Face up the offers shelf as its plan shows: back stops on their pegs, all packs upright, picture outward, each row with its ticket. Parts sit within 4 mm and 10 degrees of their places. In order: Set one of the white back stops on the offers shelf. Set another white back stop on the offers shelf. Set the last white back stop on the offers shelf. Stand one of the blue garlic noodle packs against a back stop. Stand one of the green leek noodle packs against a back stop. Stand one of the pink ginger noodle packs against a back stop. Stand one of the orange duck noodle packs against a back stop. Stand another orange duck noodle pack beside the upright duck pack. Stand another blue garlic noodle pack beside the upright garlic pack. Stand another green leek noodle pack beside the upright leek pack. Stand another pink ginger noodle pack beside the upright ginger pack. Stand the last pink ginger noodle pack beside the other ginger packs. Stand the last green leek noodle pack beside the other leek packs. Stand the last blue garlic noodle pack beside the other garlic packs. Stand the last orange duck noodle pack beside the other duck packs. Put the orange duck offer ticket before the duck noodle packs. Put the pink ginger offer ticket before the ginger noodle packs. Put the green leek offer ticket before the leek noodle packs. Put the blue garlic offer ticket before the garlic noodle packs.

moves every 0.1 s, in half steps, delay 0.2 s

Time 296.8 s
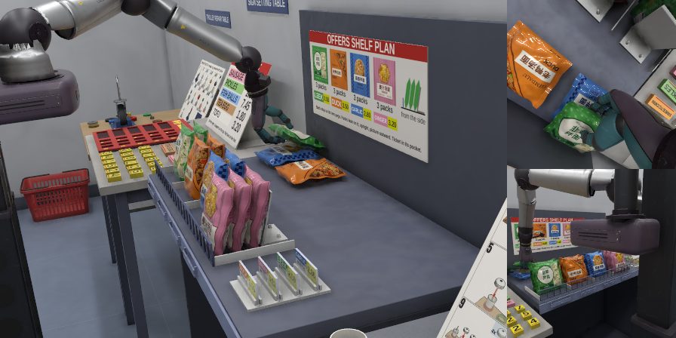C517 R514613687573564525439577480029t515524624i521567625m504568625r487569622l473581609e419509680

R497494497
R489476494498500510500l500497500
R479456492495500518500
R470436487491500528500
R463424486489500534500m500490497r500495499l500497500
R461416483488500536500e500470491
R459412482487502535500
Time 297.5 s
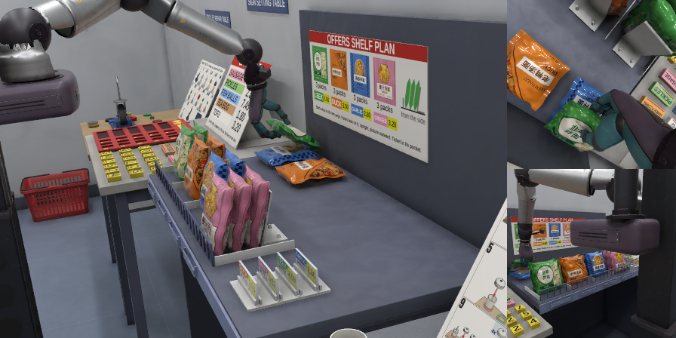C517 R510607686565572522431569477029t517524624i521567625m504568625r488568622l472577609e419504679

R456410481488502532500t501533488l500498500
R453408484491500528500
R450406481493500523500
R447408480495500518500l500498500
R450416481497500512500
